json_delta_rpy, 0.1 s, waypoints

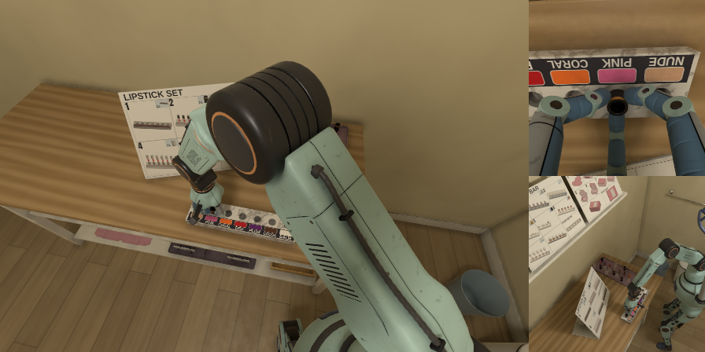R 396 351 45, 2 0 -100, 72 69 2, 17, tips 0 -16 146, 15 9 147, -15 8 147. Base. Head -3 56. Camera 41 206 746, 56 -3 -83, -5 -100 0

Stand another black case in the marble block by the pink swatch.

{"arm": {"position": {"x": -0.1, "y": 0.4, "z": 0.0}, "grip": 0.18, "thumb": {"thumb_x": 0.0, "thumb_y": -3.7, "thumb_z": -0.2}, "index": {"index_x": 2.9, "index_y": 1.6, "index_z": -0.3}, "middle": {"middle_x": -3.1, "middle_y": 2.3, "middle_z": -0.3}}, "base": {"forward": 0.0, "left": -0.1, "turn_left": 0.0}, "head": {"pan": -0.5, "tilt": 0.3}}
